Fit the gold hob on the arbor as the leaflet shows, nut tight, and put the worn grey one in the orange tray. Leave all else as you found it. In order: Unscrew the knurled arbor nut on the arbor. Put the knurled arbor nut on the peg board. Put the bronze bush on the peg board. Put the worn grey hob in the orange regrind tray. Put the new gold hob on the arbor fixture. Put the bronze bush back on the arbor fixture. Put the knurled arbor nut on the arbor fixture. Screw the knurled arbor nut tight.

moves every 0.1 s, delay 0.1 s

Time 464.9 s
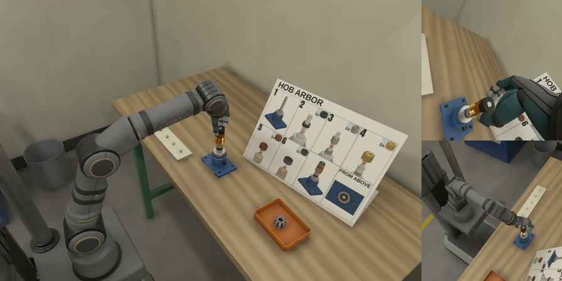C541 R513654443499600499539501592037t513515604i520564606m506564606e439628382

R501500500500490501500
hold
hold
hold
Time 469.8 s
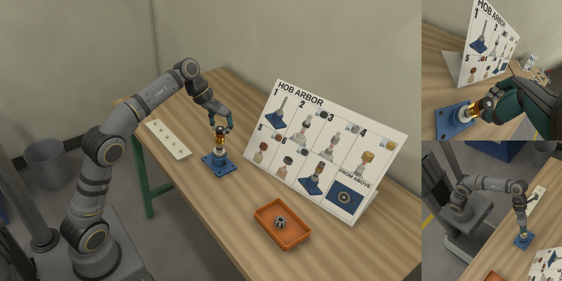C541 R513654443499600501592501460024t513521604i520558606m505558606e438631395

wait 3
Rt501503499i500497499m500497499
Rt500499500i500499500m500499500
Ri500501500m500501500
Rt500499500i500502500m500502500
Rt500498500i500503500m500502500
Rt500497500i500503500m500503500
Rt500496500i499505499m500505499
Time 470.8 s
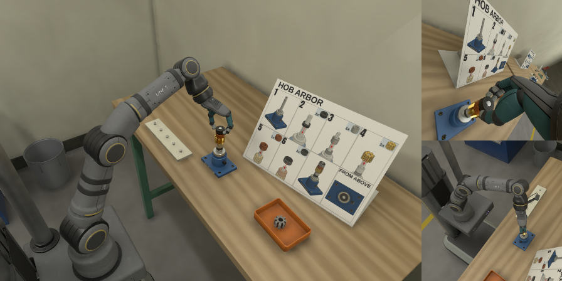C541 R513654443499600501591501458028t513519604i521560606m505560606e438632396

Rt500496500i499503499m500504499
Ri500502500
hold
R501500499500498500500
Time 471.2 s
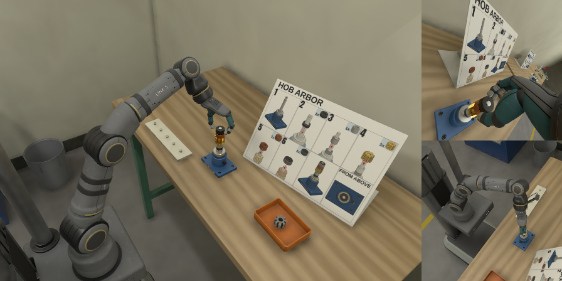C541 R513654443499600501591501458037t512515604i520565605m506564605e438632396

R501500499500495500500
R501500499500491500500
R501499500500487500500
R501500500500482500500
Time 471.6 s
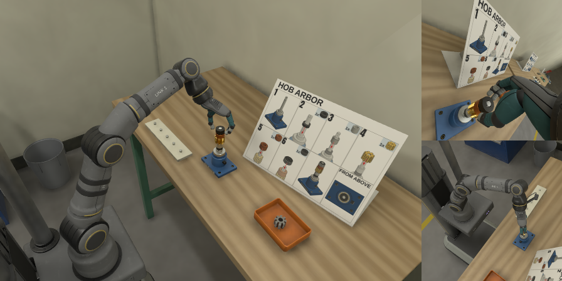C541 R513654443499600501593501464037t512515604i520565606m506565605e437631395

R501499500500479500500
R501500499500477500500
R500499500500476500500
R500500500500476500500
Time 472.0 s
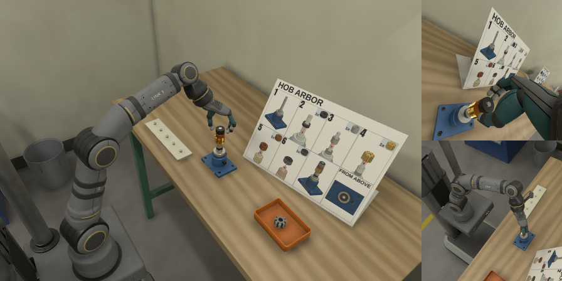C541 R513654443499600501599501487037t512515604i520565606m506565605e435629390

R500500501500476500500
R501500500501476500500
R501499499501476500500
R501499498501476500500
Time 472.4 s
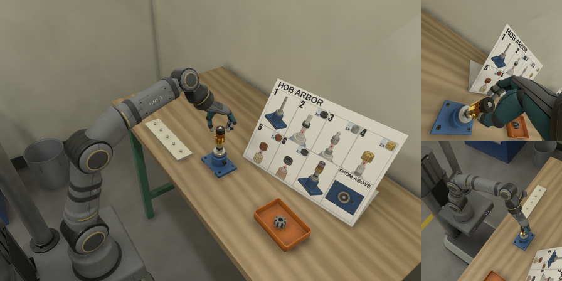C541 R513654443499600500599501515037t512515604i520565606m506565605e432627386

R500499498500477500500
R500500499500476500500
R500500500500476500500
R501500500500476500500
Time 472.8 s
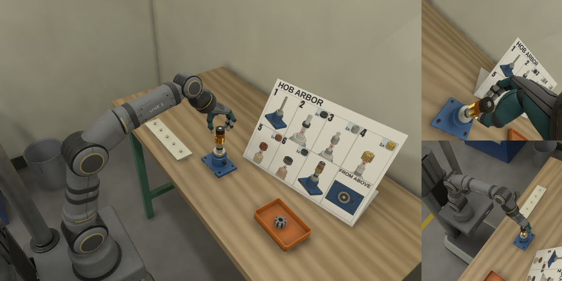C541 R513654443499600500591501542037t512515604i520565606m506565605e431626382

R501500500500476500500
R501501500500476501500
R501501500500476501500
R501501500500476500500
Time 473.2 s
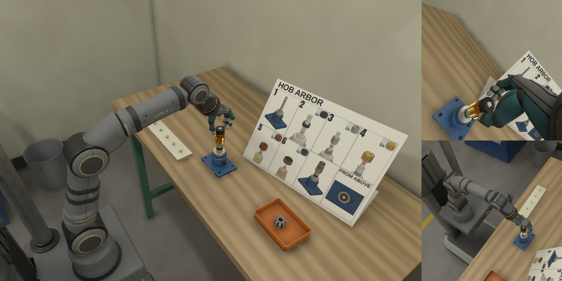C541 R513654443499600500575501566037t512515604i520565606m506565605e432626381

R501500500500476500500
R501500499500476500500
R501500499500476500500
R501501499500477500500
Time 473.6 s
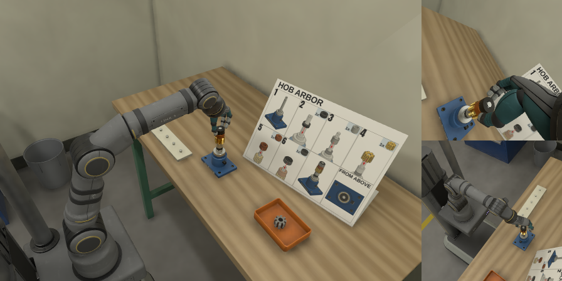C541 R513654443499600499554501584037t512515604i520565606m506565605e435627382

R500500500500479500500
R501500500500482501500
R501499500500485501500
R501499499500490501500
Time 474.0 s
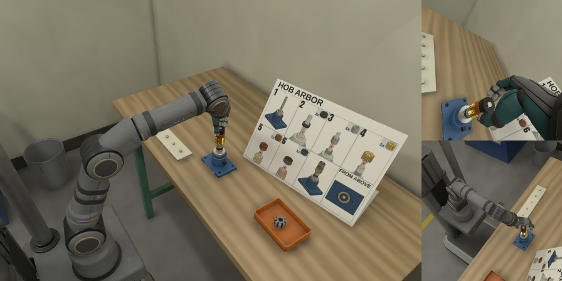C541 R513654444499600499533501595037t512515604i520565606m506565605e440628383

hold
R500500500500498500500
hold
R501500500t500505500i500494500m500495500
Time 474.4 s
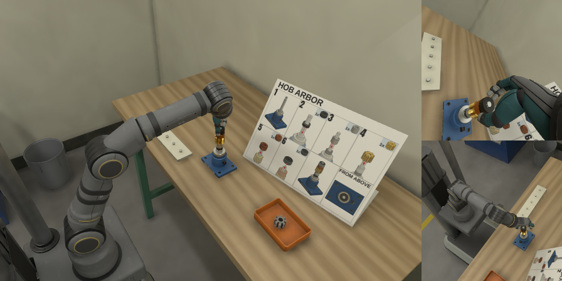C541 R513654443499600499526502597037t512515604i520565606m506565605e442629383

hold
Ri500494500m500495500
Rt500504500i500494500m500495500
Ri500494500m500495500
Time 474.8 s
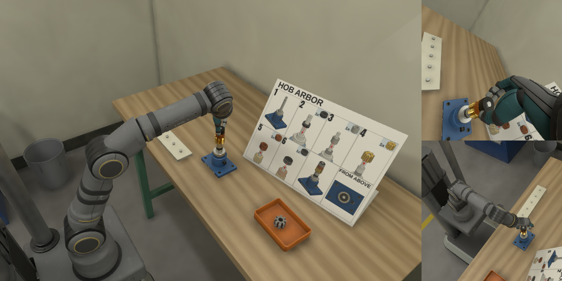C541 R513654443499600499526502597027t512519604i520558606m505559605e443630383

Rt500498500i500498500m500495500
Rt500502500i499497499m500499500
R500500499t501507499i499496499m500498499
Rt501509498
Rt501509498i499494498m500496498
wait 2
Ri499494499
hold
